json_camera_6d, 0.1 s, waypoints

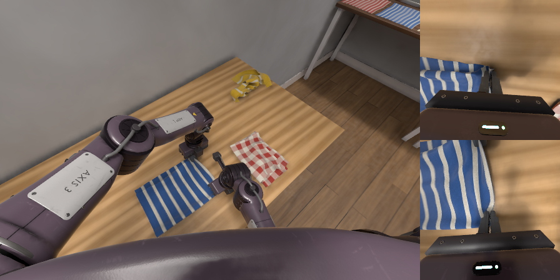R 29 182 782, -25 37 89, 80 -44 41, 3. L -72 80 850, -8 59 80, 81 -43 40, 4. Base. Head -6 57. Camera 1593, 0 -54 -84
{"right": {"position": [0.029, 0.182, 0.782], "rotation": [-0.547, -0.817, 0.182, 0.798, -0.443, 0.408], "gripper": 0.003}, "left": {"position": [-0.072, 0.080, 0.850], "rotation": [-0.581, -0.684, 0.440, 0.809, -0.430, 0.400], "gripper": 0.004}, "base": [0.000, 0.000, 0.000], "head": [-0.099, 0.999]}

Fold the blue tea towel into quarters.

{"right": {"position": [0.024, 0.183, 0.775], "rotation": [-0.549, -0.813, 0.191, 0.802, -0.449, 0.393], "gripper": 0.001}, "left": {"position": [-0.077, 0.080, 0.842], "rotation": [-0.581, -0.687, 0.436, 0.809, -0.429, 0.402], "gripper": 0.006}, "base": [0.000, 0.000, 0.000], "head": [-0.098, 0.998]}
